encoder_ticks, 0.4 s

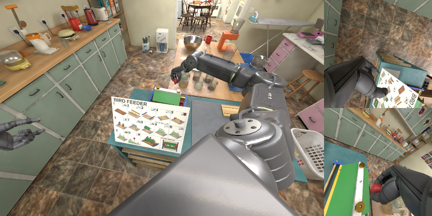R joints 42 76 -44 93 76 -52 7, 535 -446 239, 0 0 -100, 99 12 0, 22, tips 12 22 104, 17 56 105, 3 56 105, -11 51 102, -24 52 91. L joints 117 66 -118 108 117 -59 135, 504 201 355, 22 -89 -40, 2 -41 91, 25, tips 13 -13 105, 13 -66 106, 6 -37 62, -8 -34 56, -18 -33 50. Torso joints 883. Base. Head -35 52. Camera 115 -44 686, 50 -35 -79, -57 -82 0
2526,2915,1543,3102,2910,1454,2126,22,12,22,104,17,56,105,3,56,105,-11,51,102,-24,52,91,3383,2794,708,3280,3376,1375,3583,25,13,-13,105,13,-66,106,6,-37,62,-8,-34,56,-18,-33,50,883,0,0,2048,1650,2639

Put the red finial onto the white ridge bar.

2552,2847,1555,3016,3038,1410,1835,7,13,36,100,17,48,103,3,51,103,-11,51,102,-23,53,91,3383,2794,708,3280,3376,1375,3583,25,13,-13,105,13,-66,106,5,-37,62,-8,-34,55,-18,-33,50,883,0,0,2048,1651,2639
